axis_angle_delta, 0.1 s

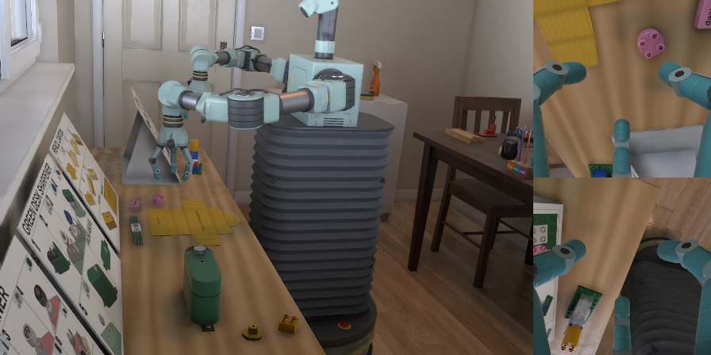R 385 -410 153, 2 -3 -100, -98 21 -2, 76, tips 0 -46 147, 39 23 146, -40 23 147. L 533 162 87, 0 0 -100, 93 37 0, 76, tips 0 46 146, 40 -23 146, -39 -23 147. Base. Camera 685 1840 598, -25 -92 -29, -97 24 7

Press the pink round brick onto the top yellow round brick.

right position: 0.0 0.0 0.0; rotation: -0.98 -0.19 0.12 0.1; gripper: 7.7; thumb: 0.0 0.0 -0.1; index: 0.0 0.0 0.0; middle: 0.0 0.0 0.0
left position: 2.3 1.6 -1.4; rotation: 0.13 -0.19 0.97 2.3; gripper: 7.6; thumb: 0.0 0.0 0.0; index: 0.0 0.0 0.0; middle: -0.1 0.0 0.0
base: 0.0 0.0 0.0
